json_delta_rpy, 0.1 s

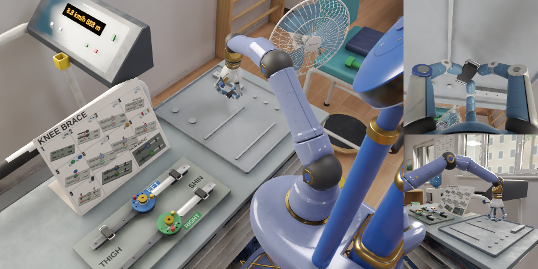R 588 -268 67, 1 0 -100, 94 -33 1, 30, tips 0 -25 132, 19 11 132, -19 11 132. Base. Camera -133 784 1138, 44 -53 -72, -76 -65 1

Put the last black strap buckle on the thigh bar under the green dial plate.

{"arm": {"position": {"x": -6.8, "y": 16.9, "z": 4.1}, "rotation": {"roll": 0.3, "pitch": 0.2, "yaw": 2.4}, "grip": 0.11}}
